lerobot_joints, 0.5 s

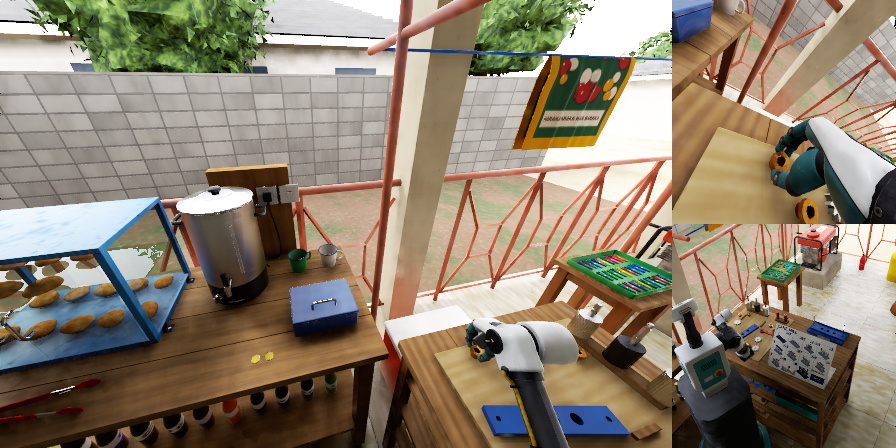R joints 18 22 103 24 -81 0, 524 -327 840, 0 0 -100, 99 10 0, 25, tips 15 27 125, 24 66 126, 6 67 126, -10 40 62, -21 39 56. Torso joints 320. Base. Head 7 26. Camera 111 7 1446, 87 11 -49, 12 -99 -1
{"j1.pos": 18.4, "j2.pos": 21.9, "j3.pos": 103.5, "j4.pos": 24.0, "j5.pos": -80.7, "j6.pos": -0.2, "grip.pos": 26, "thumb_x.pos": 14.9, "thumb_y.pos": 26.7, "thumb_z.pos": 124.6, "index_x.pos": 24.4, "index_y.pos": 65.7, "index_z.pos": 125.9, "middle_x.pos": 6.0, "middle_y.pos": 66.9, "middle_z.pos": 125.6, "ring_x.pos": -9.9, "ring_y.pos": 39.9, "ring_z.pos": 61.7, "little_x.pos": -20.7, "little_y.pos": 39.3, "little_z.pos": 55.7, "t1.pos": 319.5, "forward.pos": 0.0, "left.pos": 0.0, "turn_left.pos": 0.0, "pan.pos": 7.1, "tilt.pos": 26.0}

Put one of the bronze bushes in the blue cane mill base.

{"j1.pos": 19.0, "j2.pos": 21.8, "j3.pos": 104.3, "j4.pos": 24.0, "j5.pos": -82.1, "j6.pos": 0.2, "grip.pos": 10, "thumb_x.pos": 16.7, "thumb_y.pos": 41.9, "thumb_z.pos": 120.5, "index_x.pos": 22.4, "index_y.pos": 56.7, "index_z.pos": 122.9, "middle_x.pos": 5.6, "middle_y.pos": 59.1, "middle_z.pos": 122.4, "ring_x.pos": -9.8, "ring_y.pos": 40.9, "ring_z.pos": 57.8, "little_x.pos": -20.8, "little_y.pos": 39.8, "little_z.pos": 52.6, "t1.pos": 319.5, "forward.pos": 0.0, "left.pos": 0.0, "turn_left.pos": 0.0, "pan.pos": 7.1, "tilt.pos": 26.0}
